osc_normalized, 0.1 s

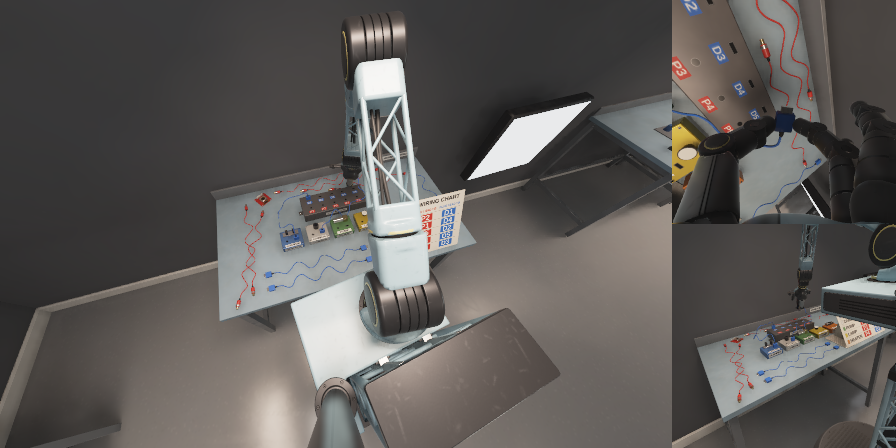R 745 -226 1035, 43 -22 -87, 76 -44 48, 22, tips 0 -23 176, 30 95 176, 0 22 178, -30 95 177. Camera 4 176 1894, 49 -21 -85, -40 -92 0

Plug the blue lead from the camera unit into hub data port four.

[0.006, -0.015, -0.012, 0.024, -0.011, -0.097, 0.91, 0.000, 0.000, 0.000, 0.000, 0.000, 0.000, 0.000, 0.000, 0.000, 0.000, 0.000, 0.000]
